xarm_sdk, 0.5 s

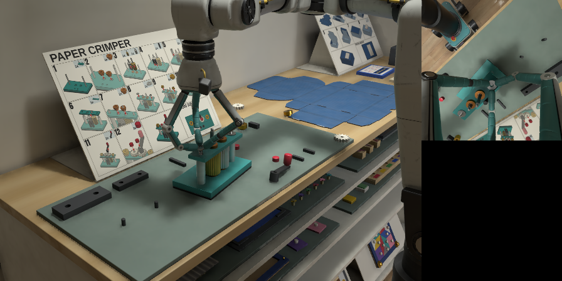R 434 109 86, -1 1 -100, 93 38 -1, 14, tips 0 -11 167, 12 7 168, -13 8 167. Base. Camera -152 692 485, 63 -66 -40, -72 -69 -1
arm.set_servo_cartesian([434.1, 109.5, 85.5, -179.6, -0.8, 112.2])
arm.set_gripper_position(70)
arm.move_thumb(0.0, -11.4, 166.9)
arm.move_index(12.3, 7.2, 167.8)
arm.move_middle(-13.2, 7.7, 167.4)
base.move(0.0, 0.0, 0.0)

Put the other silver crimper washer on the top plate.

arm.set_servo_cartesian([433.8, 110.7, 82.1, -179.6, -0.8, 112.3])
arm.set_gripper_position(0)
arm.move_thumb(0.0, -8.3, 165.0)
arm.move_index(5.4, 4.9, 164.6)
arm.move_middle(-6.2, 4.7, 164.4)
base.move(0.0, -0.1, 0.0)
